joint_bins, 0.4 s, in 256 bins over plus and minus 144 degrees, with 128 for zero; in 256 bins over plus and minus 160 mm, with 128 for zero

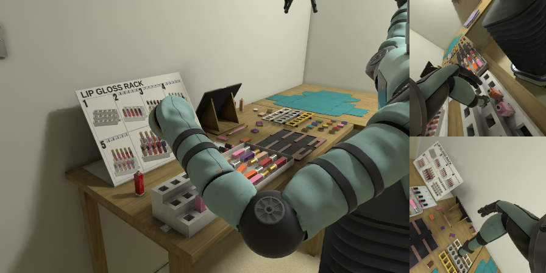R joints 53 135 -11 97 157 -95 41, 377 -415 484, 1 0 -100, 100 0 1, 81, tips 13 -10 103, 18 89 104, 3 89 105. L joints 51 52 -24 97 138 -114 -26, 473 196 104, 0 -3 -100, 30 95 -3, 28, tips 13 -19 105, 17 -59 105, 4 -60 106. Torso joints 190. Base. Camera 225 791 466, 37 -85 -37, -92 -40 0

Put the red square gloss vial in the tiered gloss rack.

128 128 128 128 128 128 128 255 128 128 128 128 128 128 128 128 128 132 123 131 118 120 130 120 106 128 130 128 128 127 128 128 126 128 128 128 128 128
